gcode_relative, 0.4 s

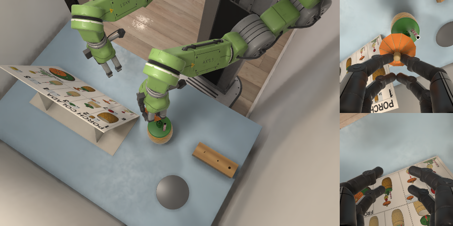R 453 -205 200, 0 1 -100, 26 97 1, 40, tips 18 -28 147, 18 28 147, -18 28 147, -18 -28 147. L 508 34 271, 17 -9 -98, 48 88 0, 8, tips 18 12 147, 18 -11 147, -18 -8 145, -18 7 145. Base. Camera 670 223 1040, -24 -17 -96, -62 79 2

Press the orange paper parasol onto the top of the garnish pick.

T1 G91 G1 X0.0 Y0.0 Z0.0 A0.0 B0.0 C0.0 S40.6
T2 G91 G1 X9.2 Y3.3 Z0.7 A0.0 B0.0 C0.0 S0.0
